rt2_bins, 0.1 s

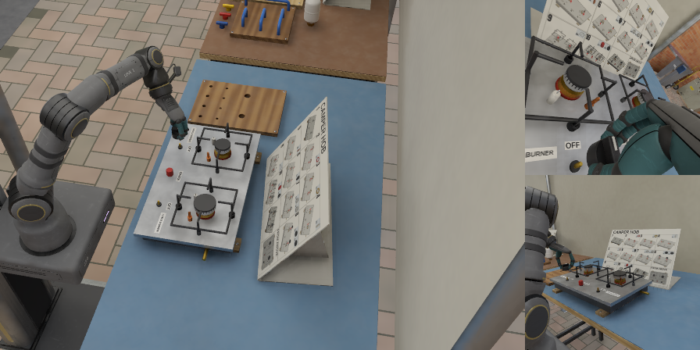R 356 307 112, 0 0 -100, 71 -71 0, 25, tips 13 19 104, 20 56 105, 5 57 105. Base. Camera 750 -765 1229, -9 65 -76, 99 17 3

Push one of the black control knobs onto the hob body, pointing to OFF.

0 128 128 126 128 128 128 223 128 128 128 128 128 128 128 128 128 128 128 128
